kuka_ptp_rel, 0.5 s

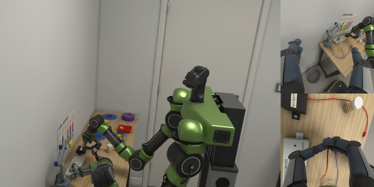R joints 17 26 103 2 -101 141, 577 -421 84, -18 -34 -92, -93 -25 27, 0, tips 0 -7 127, 12 -1 126, -12 14 131. L joints 20 18 137 97 -107 86, 500 139 315, 67 -63 -39, -63 -76 14, 126, tips 0 75 145, 12 -74 147, -12 -74 147. Torso joints 503. Base. Camera 255 1310 1046, 3 -95 -30, -99 -6 9

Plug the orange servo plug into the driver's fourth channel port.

R: PTP_REL {A1 7.11, A2 10.07, A3 -22.14, A4 34.64, A5 4.01, A6 8.92}
R: SET_thumb({thumb_x 0.0, thumb_y 1.1, thumb_z -0.1})
